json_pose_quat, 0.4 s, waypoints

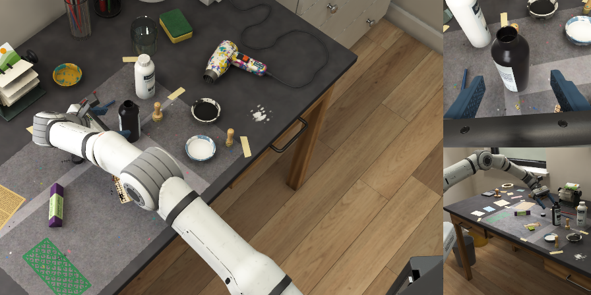R 425 -626 878, -60 -49 -63, -63 78 -1, 80. Camera 326 415 2415, -9 -53 -84, -100 7 6
{"arm": {"position": [0.425, -0.626, 0.878], "rotation": [0.402, 0.298, -0.853, 0.148], "gripper": 0.080}}

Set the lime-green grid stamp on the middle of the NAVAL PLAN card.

{"arm": {"position": [0.397, -0.579, 0.863], "rotation": [0.246, 0.253, -0.931, 0.093]}}
